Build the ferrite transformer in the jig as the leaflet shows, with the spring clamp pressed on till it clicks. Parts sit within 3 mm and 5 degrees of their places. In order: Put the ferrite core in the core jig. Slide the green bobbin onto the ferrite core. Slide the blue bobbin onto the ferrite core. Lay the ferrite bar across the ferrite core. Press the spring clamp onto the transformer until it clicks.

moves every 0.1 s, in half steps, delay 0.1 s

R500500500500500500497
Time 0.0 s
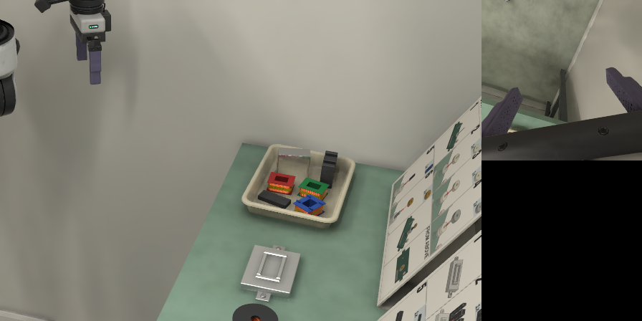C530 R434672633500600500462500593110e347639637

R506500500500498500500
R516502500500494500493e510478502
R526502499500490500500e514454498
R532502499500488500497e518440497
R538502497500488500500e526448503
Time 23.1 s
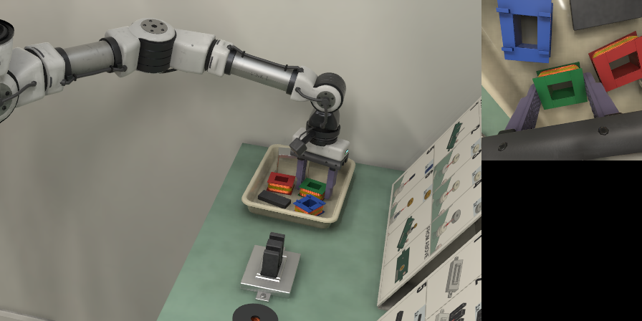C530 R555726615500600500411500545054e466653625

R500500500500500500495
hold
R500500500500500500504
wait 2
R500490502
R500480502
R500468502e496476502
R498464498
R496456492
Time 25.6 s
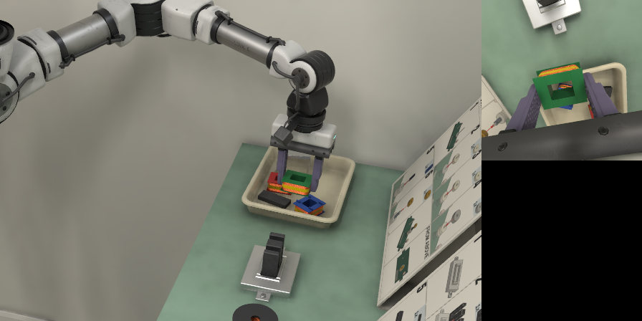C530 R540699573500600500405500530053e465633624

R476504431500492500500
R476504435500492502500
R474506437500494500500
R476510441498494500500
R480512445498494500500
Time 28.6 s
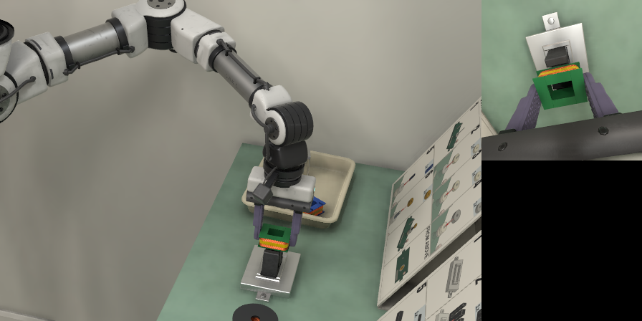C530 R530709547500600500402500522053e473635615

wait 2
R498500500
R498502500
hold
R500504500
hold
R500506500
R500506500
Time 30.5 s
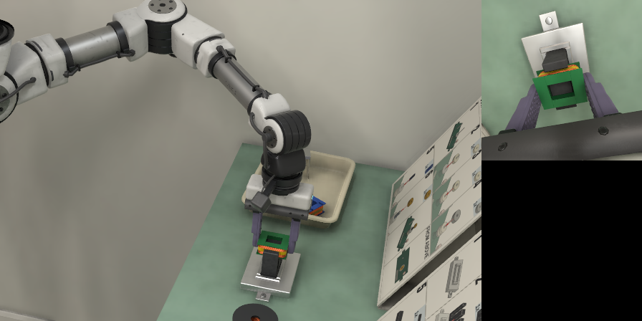C530 R530713547500600500402500522053e473638615

R500508500
R502510500
R502510500
R500510500e502498496
R500510502
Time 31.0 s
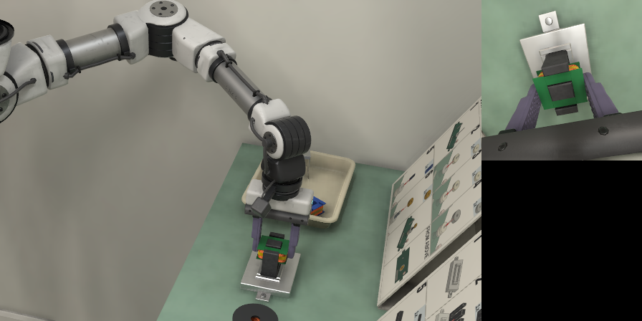C530 R530716547500600500402500522053e473639615

R500508500
R500508500
R498508500
R498510500
R498510500
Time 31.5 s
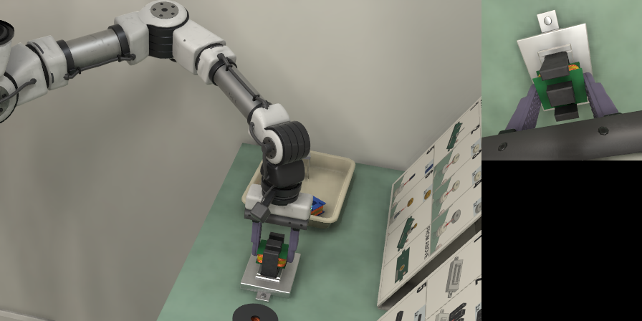C530 R530718547500600500402500522053e473640615

R498508500
R498508500
R498506500
R500506500
R500504500
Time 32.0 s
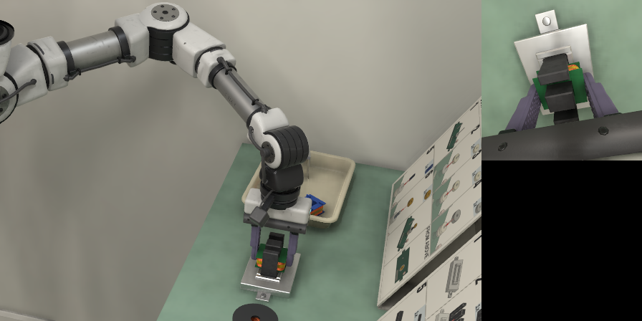C530 R530720547500600500402500522053e474641615

R500506500
R500508500
R500510502
R500500500
hold
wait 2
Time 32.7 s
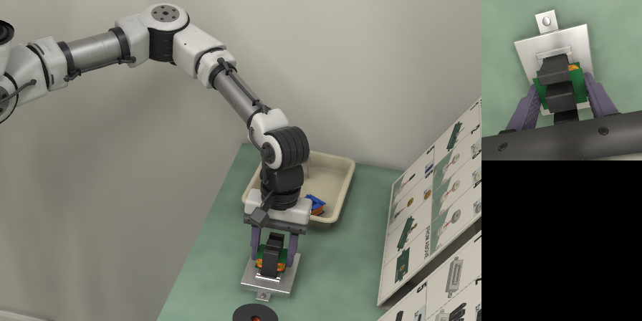C530 R530720547500600500402500522053e474641615

hold
hold
R500500502500500500514
R500500502500500500511
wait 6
R500494500
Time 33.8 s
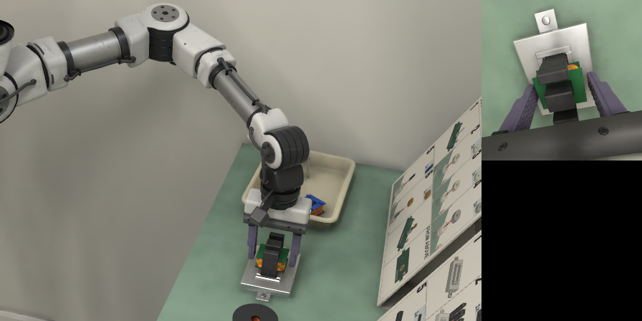C530 R530720547500600500402500522064e474641615

R500484500
R500474502
R502468502
R502462506
R504458508
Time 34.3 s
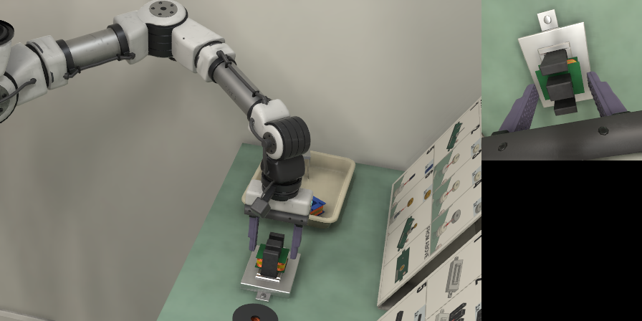C530 R530714547500600500402500522064e473639615

R506454516500498500500e490472506
R509454522500494500500
R515456532502488500500
R517462538500482500500
R521470549500476500500
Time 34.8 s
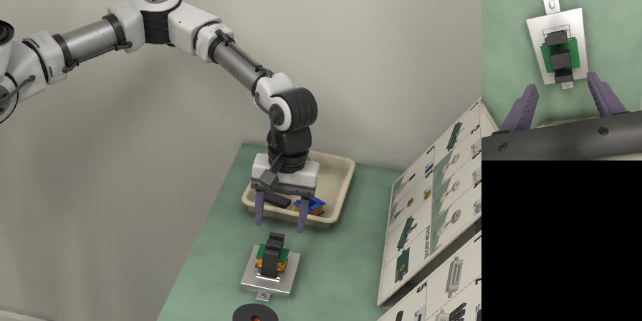C530 R533703554500600500401500515064e470633618

R522478555500474500500
R526482561500470500500
R530486565500468500500e488488512
R528494567500468500500
R526500565500466500500
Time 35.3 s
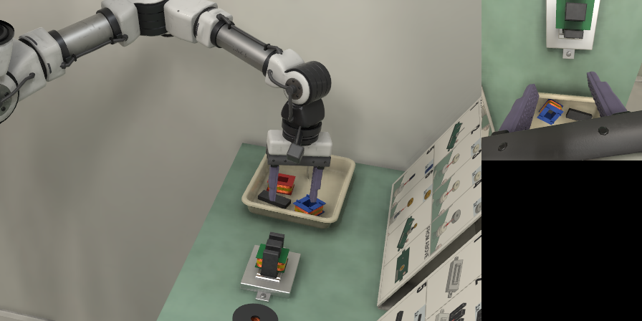C530 R540699569500600500401500489064e466631621

R522508567500464500500
R524510565500464500500
R524516563502464500500
R526522561502466500500
R524526555500466500500e502512502
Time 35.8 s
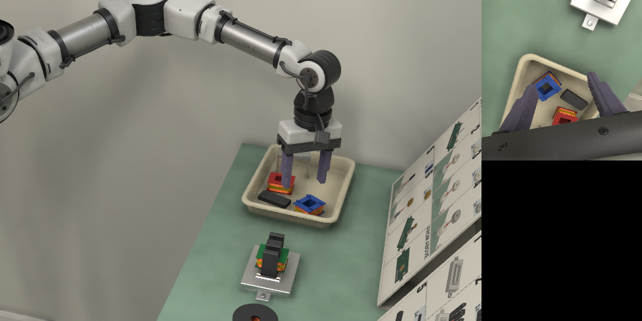C530 R546702585500600500409500459064e465634624

R525528551500468500500
R521532541500470498500
R517538534500470498500
R513540528500472500500
R509538522502476500500
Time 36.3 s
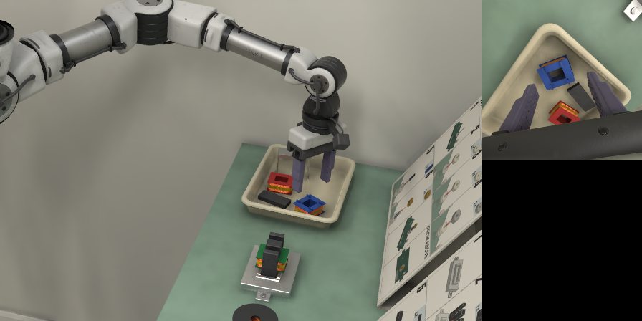C530 R551710596500600500423500436064e466639624

R506536512502484500500
R504530508500488500500
R502526504e502506498
R500522502e500506500
Re500502500
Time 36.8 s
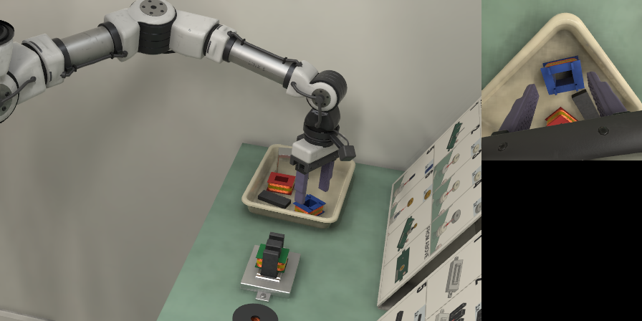C530 R551718598500600500430500429064e467642624

R498504498
hold
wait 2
R500504500
R498510500
R496518500
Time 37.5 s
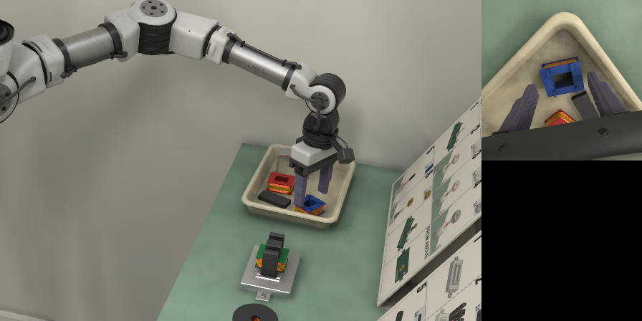C530 R551719598500600500430500429064e467643624

R496524502
R498526502
R500526500
R500520498
R500514500
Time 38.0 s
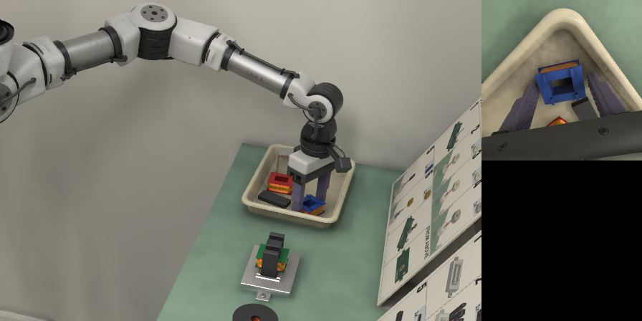C530 R551725598500600500430500429064e467646624

R500508500
hold
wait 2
R500500500500500500495
hold
hold
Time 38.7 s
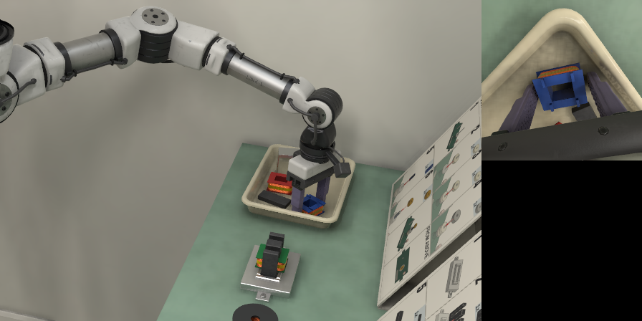C530 R551726598500600500430500429064e467647624

R500500500500500500495
R500500500500500500495
R500500500500500500495
R500500500500500500495
hold
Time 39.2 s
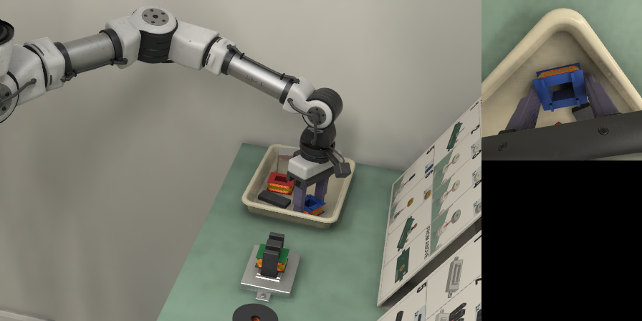C530 R551726598500600500430500429054e467647624

R500500500500500500495
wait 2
R500490500
R500482500
R500472498500500500504
R500468498e496478500
R500460496e498472498
R498456494500504500500
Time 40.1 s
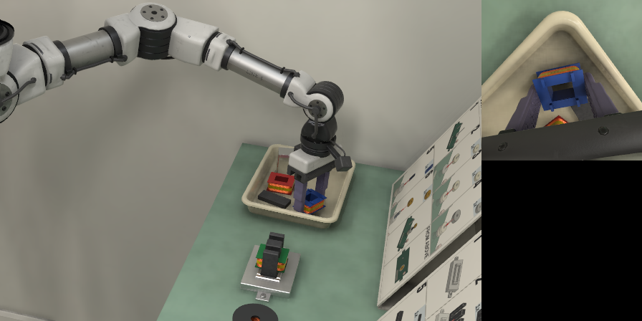C530 R551721597500600500430500429053e466643624

R494450488500510500500
R493448482500518500500
R487446474500524500500
R485446466500526500500
R479452457500528500500e494470498
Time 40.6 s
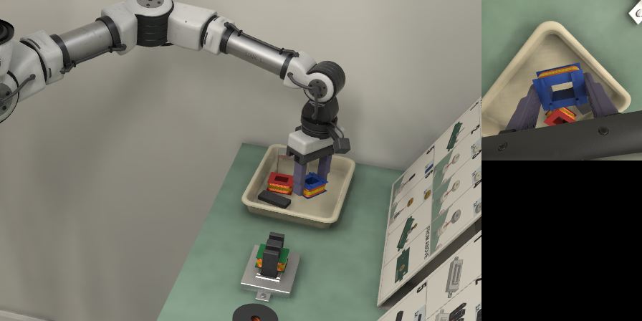C530 R549708593500600500421500439053e465636625

R477458447500530500500e496470494
R474468441500532500500e498476494
R472474437500534500500e502482492
R472484435500536502500e504488490
R472490433500536502500e506490488
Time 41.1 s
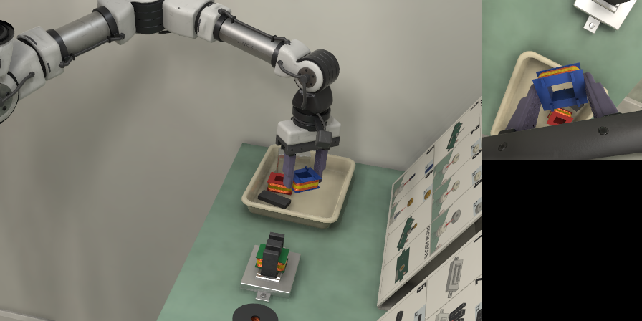C530 R542699579501600500407501463053e464631623

R472496431500536500500
R474498431500534500500
R474502433498534500500
R474502437498532502500
R476506443500532500500
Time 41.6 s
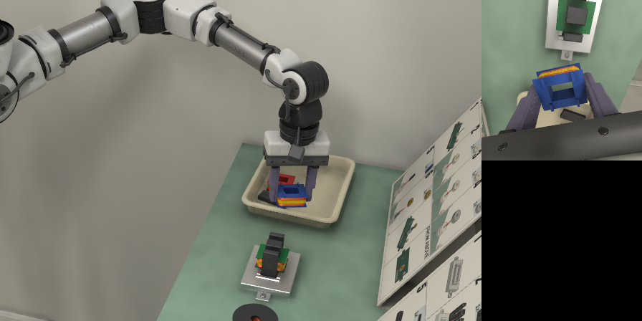C530 R536699562500600500400500493053e467631620

R477508447500530500500
R481512451500526500500e514504482
R483516458500524500500e512504484
R487522466500520500500e512504484
R491526476500514500500
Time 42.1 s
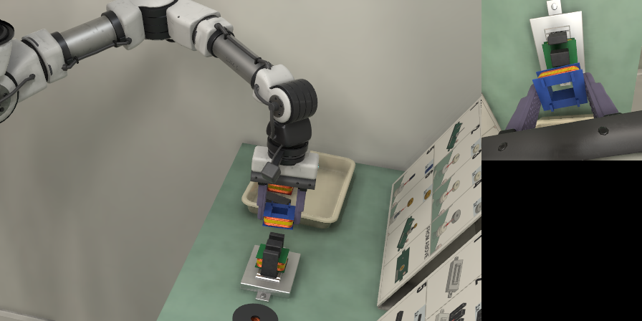C530 R531702549500600500402500517053e471632616

R496524484
R498522492
R500516498
R500512500
R500506498
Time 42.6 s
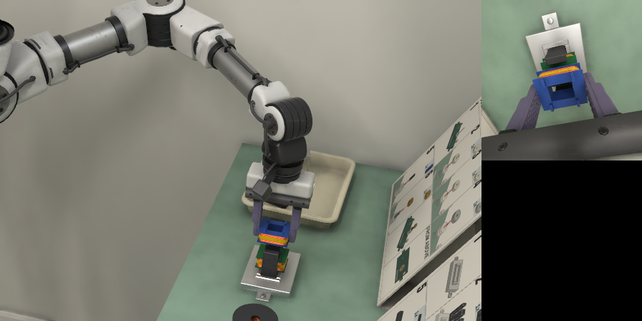C530 R530707547500600500402500521053e472635615

R500504498
R500502500
R502504500
hold
R500500500
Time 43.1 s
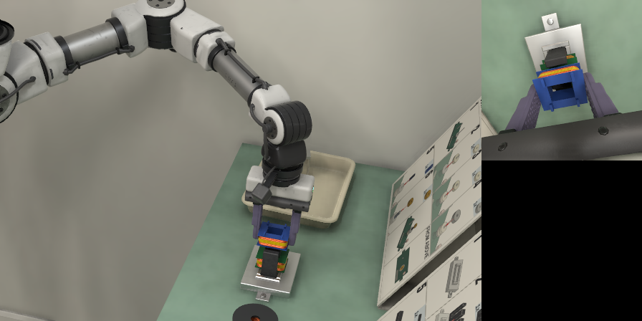C530 R530709546500600500402500521053e473635614

hold
hold
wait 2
R502500502
R502502502
hold
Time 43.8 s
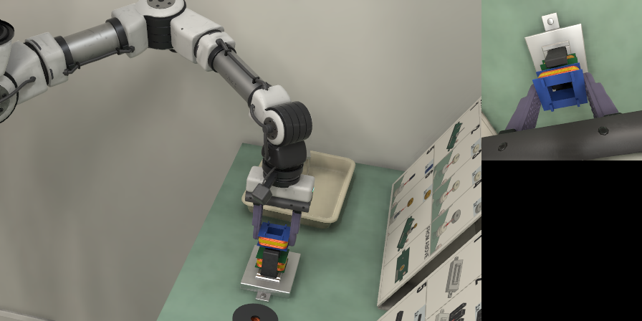C530 R530709547500600500402500521053e473635615

R500504500
R500504500
R500504500
R500504500
hold
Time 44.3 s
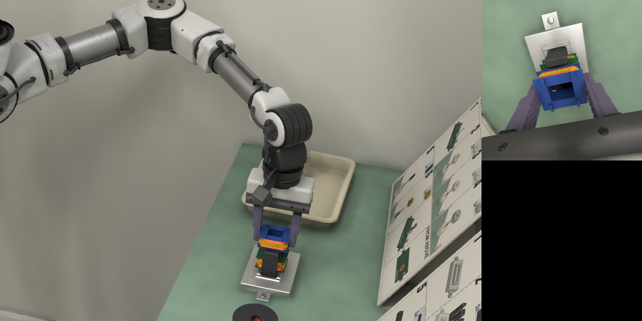C530 R530710547500600500402500521053e473636615

R500504500
R500504500
R500506500
R498506500
R500508500
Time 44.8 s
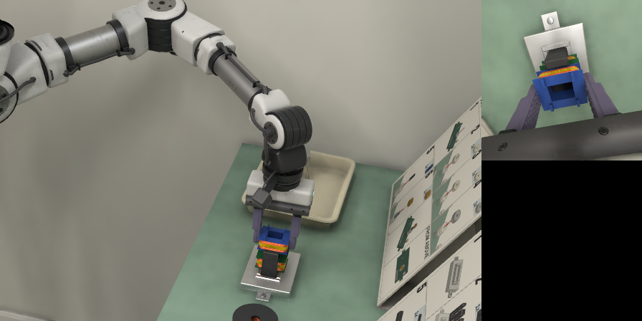C530 R530711547500600500402500521053e473637615

R500510500
R500510500
R500510500
R500508500
R500508500
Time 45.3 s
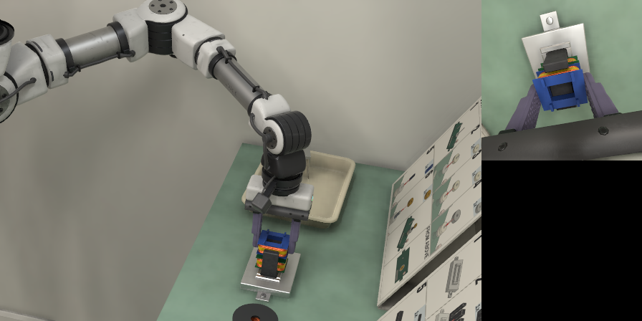C530 R530714547500600500402500521053e473638615

R500506500
R500504500
R500504500
R500504500
R500504500
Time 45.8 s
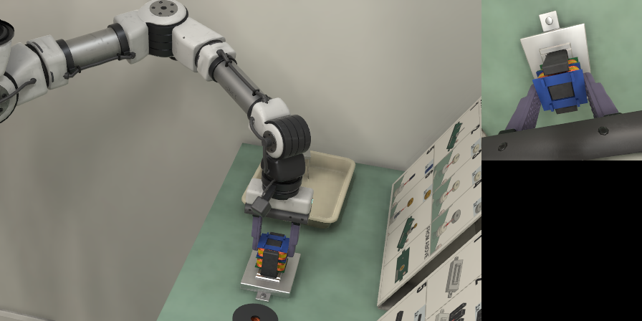C530 R530715547500600500402500521053e473639615

R500504500
R500506500
hold
R500508500
hold
R500500500
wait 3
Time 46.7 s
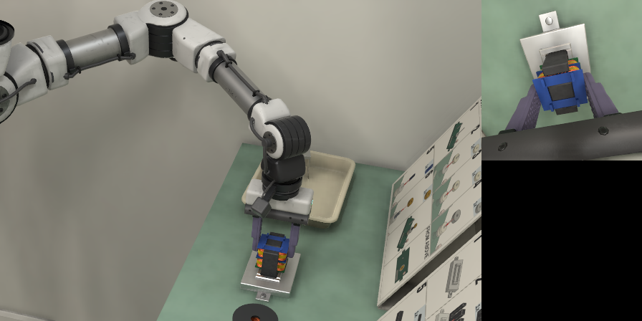C530 R530715547500600500402500521053e473639615

hold
hold
R500500500500500500514
R500500500500500500511
hold
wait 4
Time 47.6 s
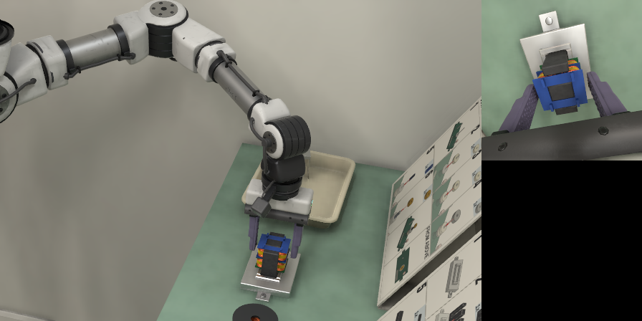C530 R530715547500600500402500521064e473639615

hold
R500496500
R500490500
R500484502
R500482502
R498480504
R498478506
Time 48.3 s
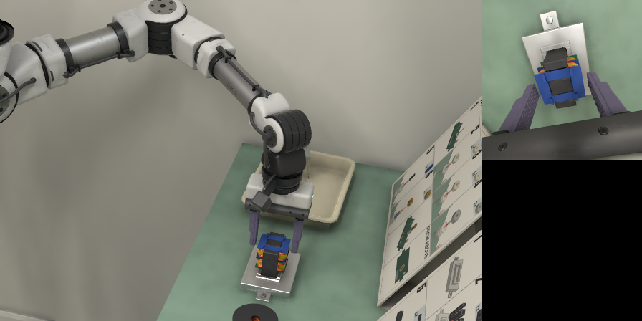C530 R530711547500600500402500521064e473638615

R498474510
R500474514500502500500
R501474518500508500500
R503476522500514500500
R503478528500520500500
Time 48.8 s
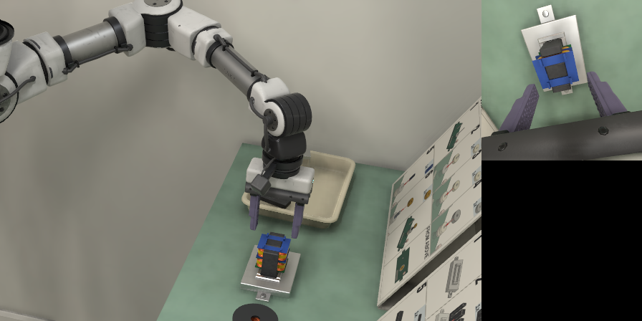C530 R530705551500600500404500526064e470635618

R503480534500524500500e484488518
R501486538500526500500
R501488540500528500500
R501490542500532500500
R505490546500532500500
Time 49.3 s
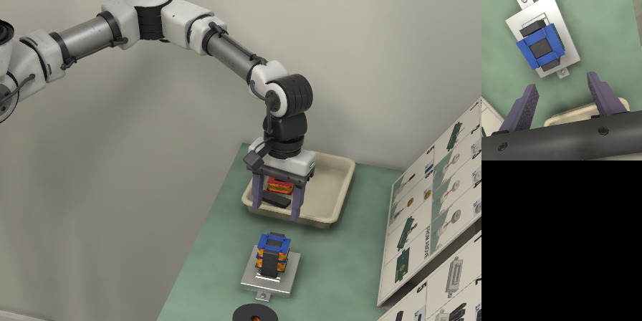C530 R531701560501600500412501548064e466634623

R505494548500534500500
R505498550500536502497e481504521
R505502550500538500500e481502519
R505502550500538500500
R505504550502538500500
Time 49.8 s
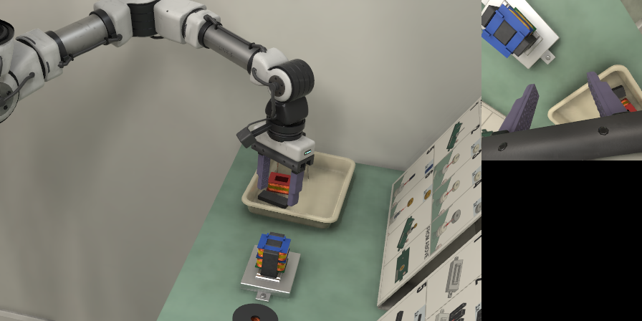C530 R532701573500600499432501573061e461636629

R505504548502538500495
R507508548500540500500
R505508550500542500494
R503510548500542500500e482506517
R501510548500540500496
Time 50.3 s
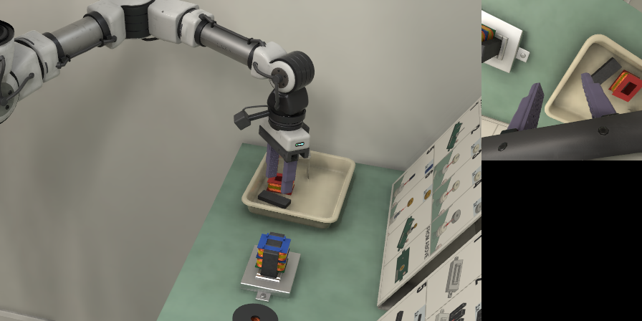C530 R533702585500600500462500592050e456639633

R503510546500540500500
R503512546500540500497
R505516542500540500500
R503518542500538500496
R503520536502538500500e488508510
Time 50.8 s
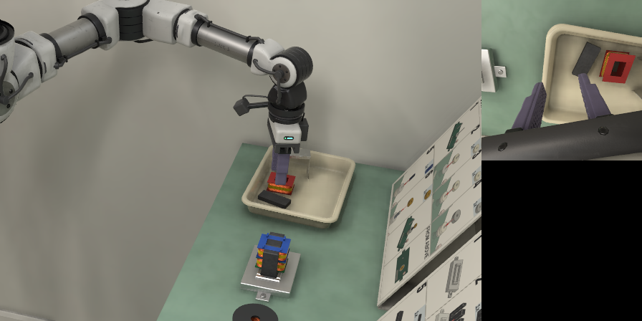C530 R533706596500600499496501600039e453643637

R503522532502538500497
R501524528500536500500
R499528526500534500500
R499528520500532500500
R500528514500530500500
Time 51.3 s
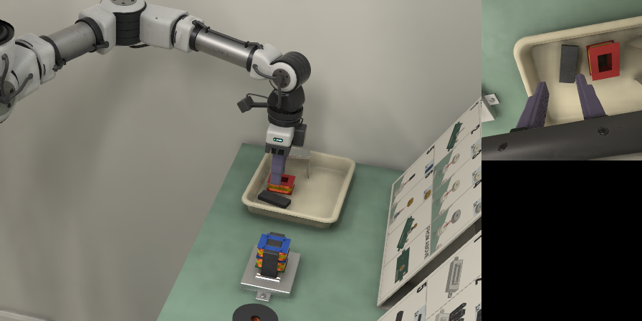C530 R533712603500600500527500596036e451646639

R500526510500528500500
R502526510500526498500e498506502
R502522506500524498500e498506502
R502518504500520500500e500506500
R502516502500512500500
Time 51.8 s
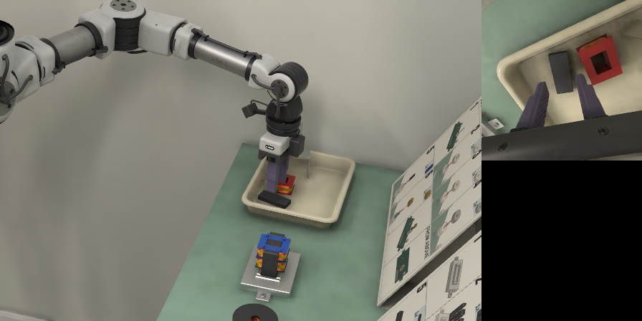C530 R534718605500600500548500588036e450649639

R500516502
hold
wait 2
R500500500
R500502500
R500504500
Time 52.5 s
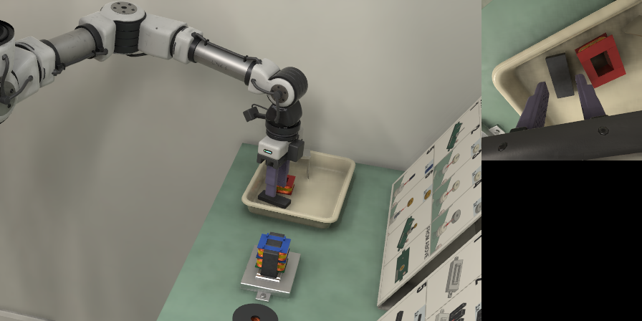C530 R534720606500600500549500587036e450650639

R500508500
R500508498
R500508498
R500510498
R500512500
